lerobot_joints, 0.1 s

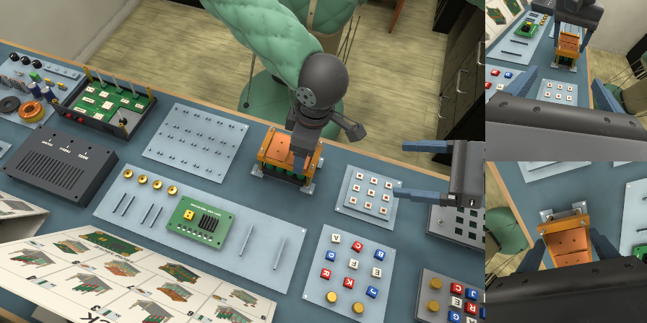R joints 121 5 -118 93 -58 66 -18, 722 186 79, 0 1 -100, 100 1 0, 79. L joints 77 73 -71 101 148 -68 108, 727 373 137, 0 -91 -41, -100 0 0, 96. Torso joints 460. Base. Camera 1134 222 698, -47 -21 -86, -38 93 -1
{"right_j1.pos": 120.9, "right_j2.pos": 5.4, "right_j3.pos": -118.0, "right_j4.pos": 92.6, "right_j5.pos": -57.7, "right_j6.pos": 66.3, "right_j7.pos": -17.6, "right_grip.pos": 72, "left_j1.pos": 77.1, "left_j2.pos": 73.1, "left_j3.pos": -71.3, "left_j4.pos": 100.8, "left_j5.pos": 148.0, "left_j6.pos": -68.4, "left_j7.pos": 107.8, "left_grip.pos": 88, "t1.pos": 460.2, "forward.pos": 0.0, "left.pos": 0.0, "turn_left.pos": 0.0}

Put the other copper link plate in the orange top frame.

{"right_j1.pos": 120.9, "right_j2.pos": 5.4, "right_j3.pos": -118.0, "right_j4.pos": 92.6, "right_j5.pos": -57.6, "right_j6.pos": 66.3, "right_j7.pos": -17.7, "right_grip.pos": 84, "left_j1.pos": 77.1, "left_j2.pos": 73.1, "left_j3.pos": -71.3, "left_j4.pos": 100.8, "left_j5.pos": 148.0, "left_j6.pos": -68.4, "left_j7.pos": 107.8, "left_grip.pos": 88, "t1.pos": 460.1, "forward.pos": 0.0, "left.pos": 0.1, "turn_left.pos": 0.0}
